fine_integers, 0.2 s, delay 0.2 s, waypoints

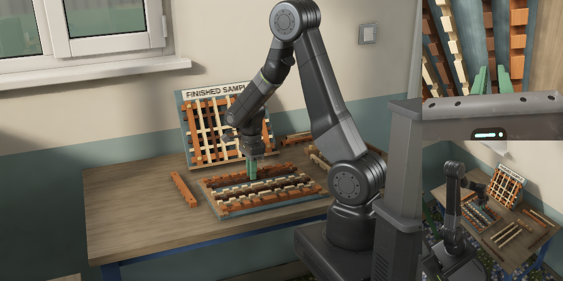R 441 144 834, -1 1 -100, 100 1 0, 18. Base. Camera -788 621 1481, 90 -25 -36, -29 -95 -6
44116,14359,83386,-22036,-22215,-85,1828,0,0,0

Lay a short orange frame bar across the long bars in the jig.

44415,18755,88559,-18263,-25489,-141,3828,-13,3,-5
